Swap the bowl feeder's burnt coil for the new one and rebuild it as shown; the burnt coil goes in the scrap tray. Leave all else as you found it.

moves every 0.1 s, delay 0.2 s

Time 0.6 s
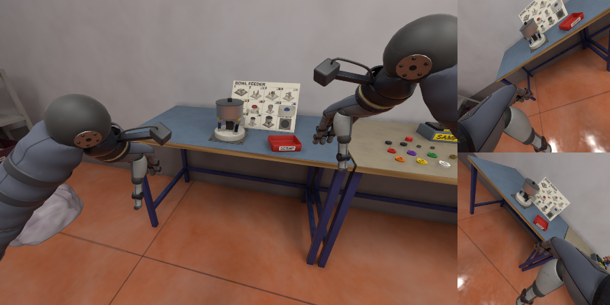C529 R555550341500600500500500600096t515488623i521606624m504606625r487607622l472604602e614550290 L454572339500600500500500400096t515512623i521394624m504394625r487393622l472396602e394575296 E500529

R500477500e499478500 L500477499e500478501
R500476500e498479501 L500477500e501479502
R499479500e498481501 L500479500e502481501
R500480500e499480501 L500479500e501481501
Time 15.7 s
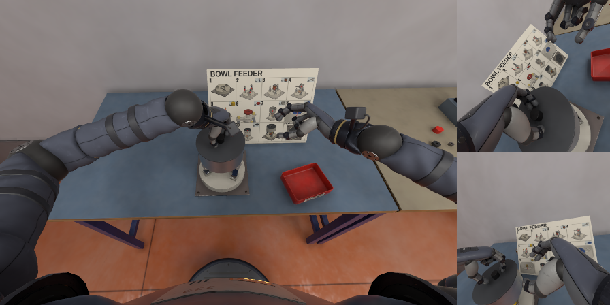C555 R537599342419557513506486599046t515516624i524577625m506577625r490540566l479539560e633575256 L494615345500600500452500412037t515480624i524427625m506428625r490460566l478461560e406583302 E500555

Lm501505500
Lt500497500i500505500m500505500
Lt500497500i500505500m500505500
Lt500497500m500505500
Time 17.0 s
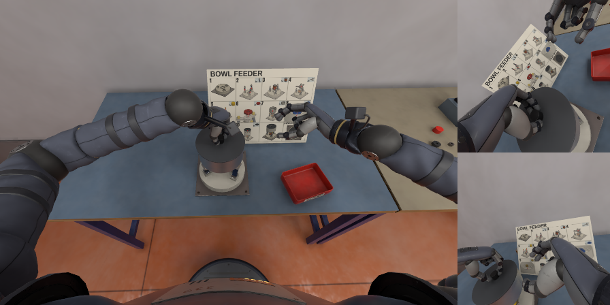C555 R537599342419557513506486599046t515516624i524577625m506577625r490540566l479539560e633575256 L494615345500600500452500412016t515471624i524439625m506440625r490460563l479461557e406583301 E500555

Lr500500497l500500498
Lr500500497l500500498
hold
Lr500499497l500499498
R499502499500501501500 L499497499
R496512496500504503500 L497487500
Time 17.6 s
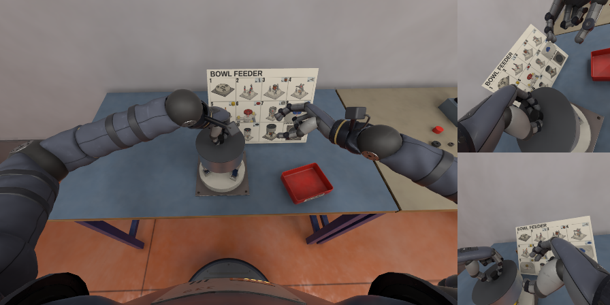C555 R537599342419557513506486599046t515516624i524577625m506577625r490540566l479539560e633575256 L494615345500600500452500412016t515471624i524439625m506440625r490460559l479460554e406583301 E500555

R492523491500507505500e492528488 L492478501r499499498l500499498
R488534487499510508500e484544480 L477483501500505500500
R485541485498512510500 L462493503500511500500t501485496i498508498m500508497
R483545484498513510500 L452500504500513499500t501482495i498509498m500509497r500498499
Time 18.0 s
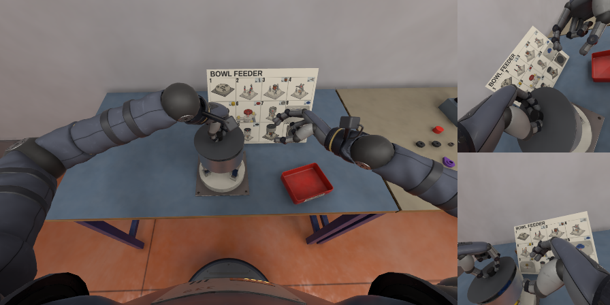C555 R534605340417552519514487598046t515516624i524577625m506577625r490540566l479539560e629586251 L491609345500600500451500413016t515471624i524440625m506440625r490459557l478459552e401579300 E500555

R483546483499514510500 L447502504500513499500t502480494i498510497m499510496e458486468
R484546483498514510500 L447503504500513500500t502479493i498511496m499511495
R485545483498514510500 L448504505500513500500
R488536487499511508500 L450510505500514500500
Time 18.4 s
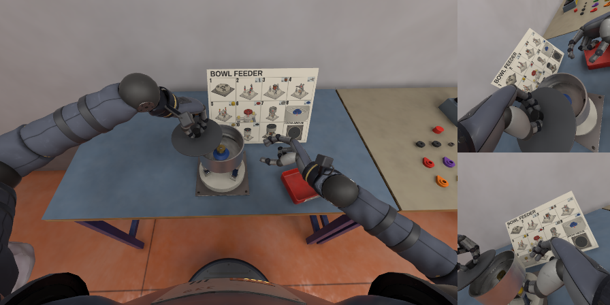C555 R528624333415539534534494594046t515516624i524577625m506577625r490540566l479539560e609613230 L471609347500600500435500424016t515471624i524440626m506440626r490457556l478459551e384574287 E500555

R491525491499507505500 L451516505500514500500
R495513496499504503500 L454522505500514500500
R499505499 L457527505499514500500
L458530505500514500500
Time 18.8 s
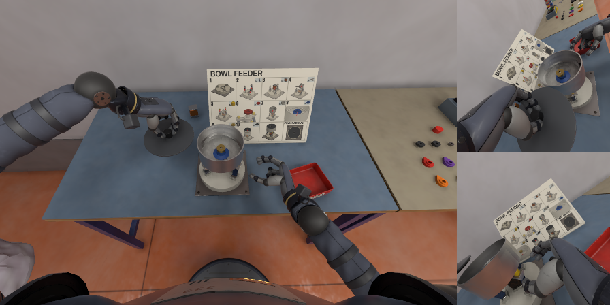C555 R523638329416531545548500588046t515516624i524577625m506577625r490540566l479539560e591622216 L447616349500600500419500441015t515471624i524440625m506441625r490457556l478459551e375572276 E500555

L458530504500514501500
L457529504500514501500
L457529504500514500500
L458530504500514500500
